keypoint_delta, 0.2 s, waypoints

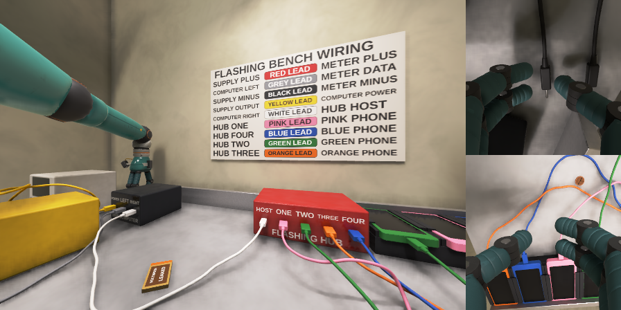R 361 -26 78, 0 100 0, -92 0 40, 21, tips 0 -19 146, 12 19 147, -12 19 147. L -363 153 617, 0 100 0, 16 0 99, 19, tips 0 19 145, 12 -18 146, -12 -18 146. Base. Head 36 0. Camera 188, 0 0 100, 100 0 0

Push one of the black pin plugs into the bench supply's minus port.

R500500500504500498496500502t500500500i500500500m500500500 L499511502502500504500500495t500501500i500500500m500500500 E500500
